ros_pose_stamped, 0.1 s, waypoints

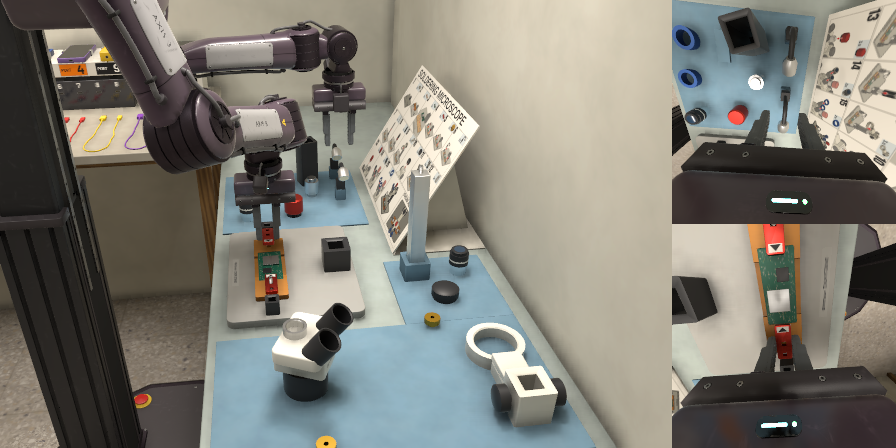R 261 74 56, -1 0 -100, -100 -1 1, 22. L 431 306 149, 0 0 -100, 100 1 0, 40. Base. Camera 269 -968 655, 10 86 -49, 99 -12 -1
right_pose: {position: {x: 0.2609, y: 0.0737, z: 0.0560}, orientation: {x: 0.711, y: -0.704, z: -0.001, w: 0.003}}
right_gripper: {position: 0.0216}
left_pose: {position: {x: 0.4310, y: 0.3058, z: 0.1486}, orientation: {x: 0.704, y: 0.711, z: 0.001, w: 0.000}}
left_gripper: {position: 0.0403}
base: {forward: 0.0000, left: 0.0000, turn_left: 0.000}

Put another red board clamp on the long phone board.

right_pose: {position: {x: 0.2598, y: 0.0723, z: 0.0555}, orientation: {x: 0.707, y: -0.707, z: 0.002, w: 0.000}}
right_gripper: {position: 0.0086}
left_pose: {position: {x: 0.4309, y: 0.3053, z: 0.1488}, orientation: {x: 0.703, y: 0.711, z: 0.002, w: 0.000}}
base: {forward: 0.0006, left: -0.0001, turn_left: 0.000}
